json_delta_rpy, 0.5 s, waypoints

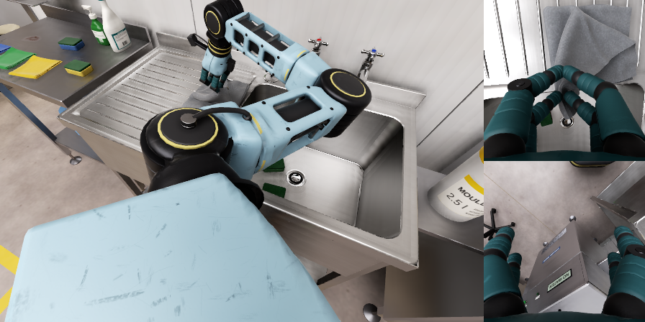R 418 -243 1168, 0 0 -100, 0 100 0, 112, tips 19 -66 131, 19 66 131, -19 66 131, -19 -66 131. L 200 658 1041, -11 34 -93, 75 65 15, 0, tips 19 4 131, 19 -6 132, -19 -10 132, -19 8 132. Camera 78 70 1437, 20 56 -80, 94 -34 0

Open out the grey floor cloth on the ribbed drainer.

{"right": {"position": {"x": 0.1, "y": -0.1, "z": 0.0}, "rotation": {"roll": 0.1, "pitch": -0.1, "yaw": 0.0}, "thumb": {"thumb_x": 0.0, "thumb_y": 0.1, "thumb_z": 0.0}, "index": {"index_x": 0.0, "index_y": -0.1, "index_z": 0.1}, "middle": {"middle_x": 0.0, "middle_y": -0.1, "middle_z": 0.0}, "ring": {"ring_x": 0.0, "ring_y": 0.1, "ring_z": 0.0}}, "left": {"position": {"x": -79.7, "y": -88.7, "z": -32.1}, "rotation": {"roll": -6.8, "pitch": -12.2, "yaw": 2.7}, "thumb": {"thumb_x": 0.0, "thumb_y": -14.1, "thumb_z": -7.5}, "index": {"index_x": 0.0, "index_y": 22.4, "index_z": -12.6}, "middle": {"middle_x": 0.0, "middle_y": 22.2, "middle_z": -11.1}, "ring": {"ring_x": 0.0, "ring_y": -22.5, "ring_z": -12.2}}}
